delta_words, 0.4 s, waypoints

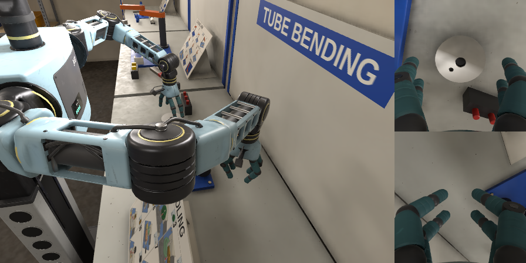R 133 523 478, 0 100 0, -94 0 34, 32, tips 18 -24 131, 19 24 131, -19 24 131, -19 -24 131. L -111 602 930, -1 100 0, -59 0 81, 112, tips 19 66 131, 19 -66 131, -19 -66 132, -19 66 131. Base. Camera 685, 1 62 79, 100 -2 0

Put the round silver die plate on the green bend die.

R right 0 open 1t500500500i500500500m500500500r500500500 L right 1 down 40 away 2 tipaway 1 ccw 6i500500500m500500500r500500500 B500500500
